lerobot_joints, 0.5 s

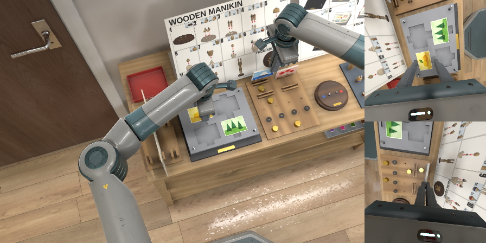R joints 90 34 -98 71 93 -83 -52, 733 -276 114, -1 1 -100, 100 -1 -1, 4. L joints 80 13 -84 83 76 -88 -25, 666 -5 94, 8 -3 -100, -100 6 -8, 60. Torso joints 667. Base. Camera 218 136 1233, 35 -5 -94, -28 -96 -5
{"right_j1.pos": 90.0, "right_j2.pos": 34.0, "right_j3.pos": -97.5, "right_j4.pos": 71.3, "right_j5.pos": 92.8, "right_j6.pos": -82.8, "right_j7.pos": -52.4, "right_grip.pos": 3, "left_j1.pos": 79.8, "left_j2.pos": 13.4, "left_j3.pos": -84.5, "left_j4.pos": 82.6, "left_j5.pos": 76.2, "left_j6.pos": -88.2, "left_j7.pos": -24.9, "left_grip.pos": 47, "t1.pos": 666.7, "forward.pos": 0.0, "left.pos": 0.0, "turn_left.pos": 0.0}

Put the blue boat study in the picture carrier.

{"right_j1.pos": 88.6, "right_j2.pos": 35.2, "right_j3.pos": -93.1, "right_j4.pos": 70.2, "right_j5.pos": 112.9, "right_j6.pos": -94.9, "right_j7.pos": -31.7, "right_grip.pos": 0, "left_j1.pos": 80.4, "left_j2.pos": 21.4, "left_j3.pos": -85.5, "left_j4.pos": 114.5, "left_j5.pos": 56.2, "left_j6.pos": -77.2, "left_j7.pos": -24.8, "left_grip.pos": 47, "t1.pos": 666.1, "forward.pos": -0.1, "left.pos": 0.1, "turn_left.pos": 0.0}
